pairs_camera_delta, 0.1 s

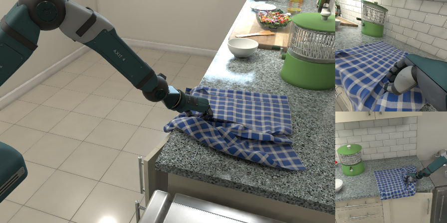R 104 16 1051, 13 49 86, 99 -7 -11, 15, tips 15 31 124, 21 61 125, 4 60 125. Camera 1523, 1 -84 -55

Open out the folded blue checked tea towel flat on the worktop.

grip=-7 thumb thumb_x=+0 thumb_y=+3 thumb_z=+0 index index_x=+0 index_y=-4 index_z=+0 middle middle_x=+0 middle_y=-5 middle_z=+0
